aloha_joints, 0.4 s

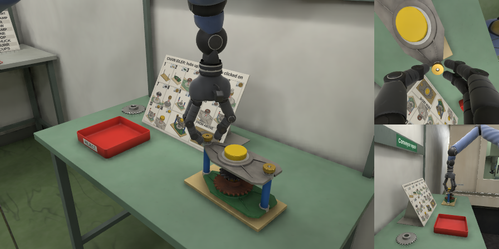R joints 27 125 -59 128 -51 9 1, 298 -720 157, 0 0 -100, -26 97 0, 32, tips 0 -28 177, 15 27 178, -15 27 178. Torso joints 704. Base. Camera -477 -731 562, 90 8 -44, 9 -100 0
[0.477, 2.174, -1.037, 2.231, -0.886, 0.153, 0.016, 0.21, 0.000, -0.028, 0.177, 0.015, 0.027, 0.178, -0.015, 0.027, 0.178, 0.704, 0.000, 0.000, 0.000]

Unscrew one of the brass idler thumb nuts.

[0.525, 2.155, -1.049, 2.230, -0.936, 0.147, 0.802, 0.21, 0.000, -0.028, 0.177, 0.015, 0.026, 0.178, -0.015, 0.027, 0.178, 0.704, 0.000, 0.000, 0.000]
